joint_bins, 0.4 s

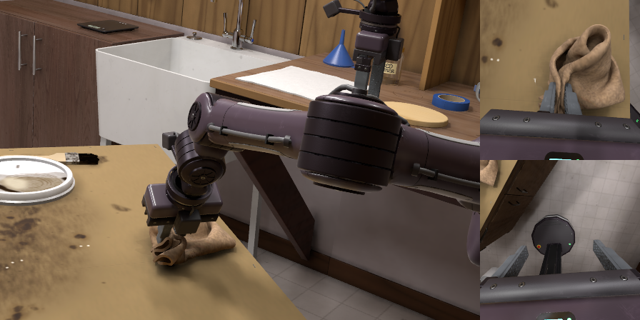R joints 153 31 -110 115 -84 54 167, 359 -109 1165, 0 0 -100, 0 -100 0, 110. L joints 115 52 -122 102 -45 10 98, 580 179 947, 35 -36 -87, -71 -71 0, 13. Torso joints 685. Camera 106 1173 1492, 33 -88 -34, -92 -38 11

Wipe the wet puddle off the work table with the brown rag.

128 128 128 128 128 128 128 255 120 108 134 110 130 131 133 16 128
